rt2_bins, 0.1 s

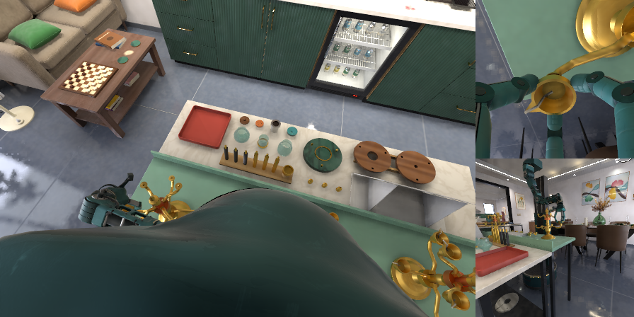R 160 475 929, 0 -1 -100, -68 -74 1, 40, tips 0 -28 152, 25 14 152, -25 14 152. Base. Camera 91 19 1719, 44 13 -89, 28 -96 0

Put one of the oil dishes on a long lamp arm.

0 128 128 127 128 128 128 211 128 128 128 128 128 128 128 128 128 128 128 128
